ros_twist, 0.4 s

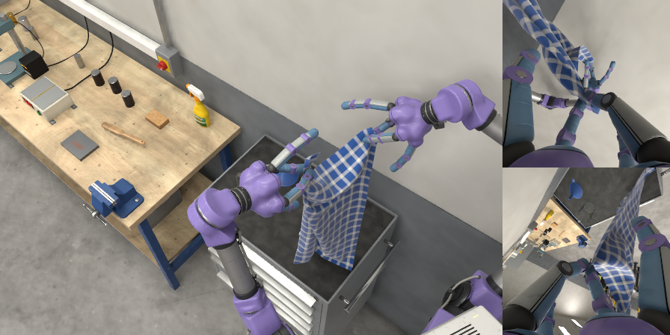R 466 -437 607, 65 19 -73, -12 98 15, 0, tips 0 -8 181, 115 0 177, -1 9 183, -115 0 177. L 525 -180 694, -28 -92 -29, 96 -27 -7, 1, tips 0 9 181, 116 0 177, -1 -12 183, -116 0 177. Camera 166 390 1640, 40 -43 -81, -80 -60 -7

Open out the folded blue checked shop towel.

right_twist: {linear: {x: -0.029, y: -0.108, z: 0.109}, angular: {x: -0.22, y: -0.29, z: -0.24}}
right_gripper: {position: 0.000}
right_thumb: {thumb_x: 0.000, thumb_y: 0.000, thumb_z: 0.000}
right_index: {index_x: 0.000, index_y: 0.000, index_z: 0.000}
right_middle: {middle_x: 0.000, middle_y: 0.000, middle_z: 0.000}
right_ring: {ring_x: 0.000, ring_y: 0.000, ring_z: 0.000}
left_twist: {linear: {x: -0.027, y: 0.010, z: -0.007}, angular: {x: -0.01, y: -0.02, z: 0.03}}
left_gripper: {position: 0.000}
left_thumb: {thumb_x: 0.000, thumb_y: 0.000, thumb_z: 0.000}
left_index: {index_x: 0.000, index_y: 0.000, index_z: 0.000}
left_middle: {middle_x: 0.000, middle_y: 0.000, middle_z: 0.000}
left_ring: {ring_x: 0.000, ring_y: 0.000, ring_z: 0.000}
